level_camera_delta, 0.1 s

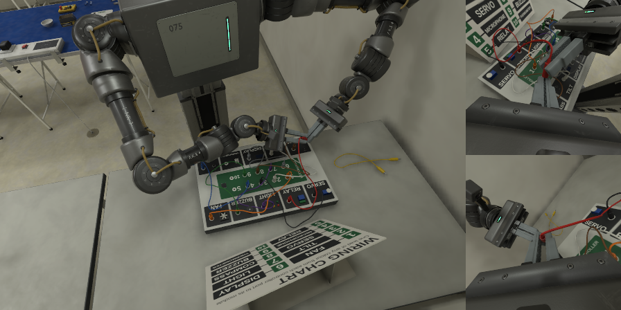R 192 644 503, 95 31 -2, -19 53 -83, 11. L 218 663 518, -63 65 -44, -57 0 82, 2. Base. Camera 831, -5 82 57, 100 6 0

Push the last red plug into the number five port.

R500500500500500500489 L500500500500500500520 B500500500
